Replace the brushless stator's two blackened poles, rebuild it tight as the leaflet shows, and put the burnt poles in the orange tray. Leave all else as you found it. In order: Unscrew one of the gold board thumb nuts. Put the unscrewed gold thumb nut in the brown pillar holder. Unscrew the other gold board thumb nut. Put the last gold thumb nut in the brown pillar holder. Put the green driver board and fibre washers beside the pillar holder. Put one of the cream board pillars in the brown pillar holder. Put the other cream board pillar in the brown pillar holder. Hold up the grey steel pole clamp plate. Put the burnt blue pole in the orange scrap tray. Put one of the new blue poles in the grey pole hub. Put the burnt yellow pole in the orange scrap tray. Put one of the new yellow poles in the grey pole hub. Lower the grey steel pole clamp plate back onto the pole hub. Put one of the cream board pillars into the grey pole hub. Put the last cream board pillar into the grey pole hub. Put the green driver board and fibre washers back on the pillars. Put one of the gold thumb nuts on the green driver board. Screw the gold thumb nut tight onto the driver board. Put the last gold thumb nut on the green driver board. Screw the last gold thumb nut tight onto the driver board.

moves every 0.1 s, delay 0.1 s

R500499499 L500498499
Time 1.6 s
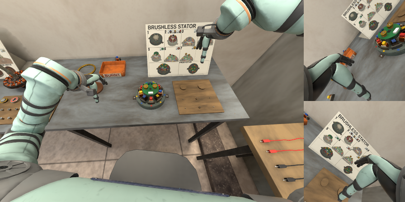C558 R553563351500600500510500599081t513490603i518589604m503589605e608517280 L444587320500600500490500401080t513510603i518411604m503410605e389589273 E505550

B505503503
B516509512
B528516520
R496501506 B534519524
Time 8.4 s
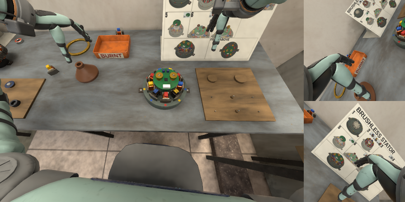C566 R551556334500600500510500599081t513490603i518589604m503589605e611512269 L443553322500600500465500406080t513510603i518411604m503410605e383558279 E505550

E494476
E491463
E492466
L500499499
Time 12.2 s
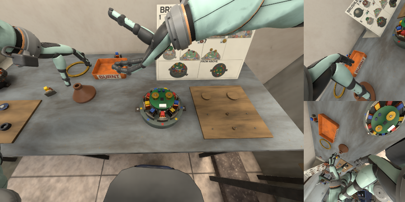C557 R479524306408481533469588464081t513490603i520589604m505589605e594500274 L439556317500600500468500405080t513510603i518411604m503410605e382560272 E503541

R489487513435536523500
R495496514436537522500
R500505514437537520500
R505512513440538519500
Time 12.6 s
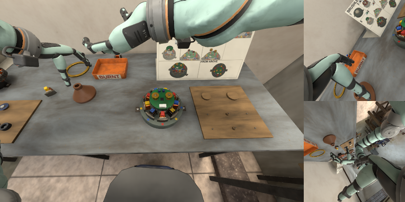C557 R477524315445517582419514443081t513490603i520589604m505589605e588494273 L440556317500600500468500405080t513510603i518411604m503410605e382561272 E503541

R510518510443540518500
R514522505447541517500e487490497
R516525501452541516500e487489496
R519525497457541514500
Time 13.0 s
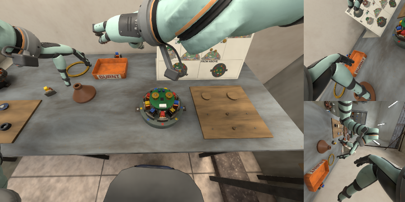C557 R484536318482572567407466511081t513490603i520589604m505589605e583490272 L439556317500600500468500405080t513510603i518411604m503410605e382560272 E503541

R521524493463540511500
R522522490468539509500
R522520488473537507500e489492497
R520517486477534505500e490494498
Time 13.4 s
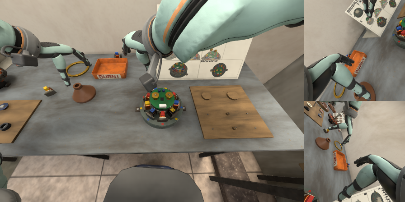C557 R492546314496594533433473569081t513490603i520589604m505589605e579486270 L440556317500600500468500405080t513510603i518411604m503410605e382560272 E503541

R519515486481530503500e490494497
R518512487485526502500e492495497
R515508489489522501500e493496498
R512505490492518500500e494498499
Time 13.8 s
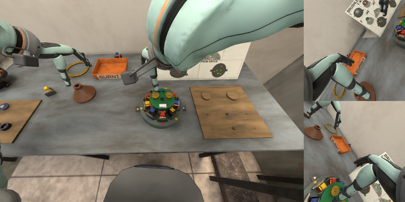C557 R501554307499600506475494597081t513490603i520589604m505589605e576483268 L440556317500600500468500405080t513510603i518411604m503410605e382561272 E503541

R509504492494513499500e495499500
R506502495497507499500e497500501
R503499497499503500500
hold
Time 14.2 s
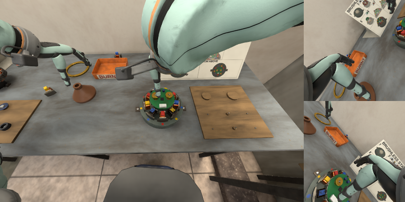C557 R503555305500600500488500599081t513490603i520589604m505589605e575482267 L440556317500600500468500405080t513510603i518411604m503410605e382560272 E503541

hold
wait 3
R502498499
hold
R501498498
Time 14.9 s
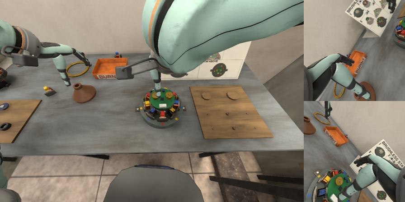C557 R504555305500600500488500599081t513490603i520589604m505589605e575482267 L440556317500600500468500405080t513510603i518411604m503410605e382560272 E503541

hold
hold
hold
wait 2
R501500499500507500500t500505501i500492501m500494500e494501504
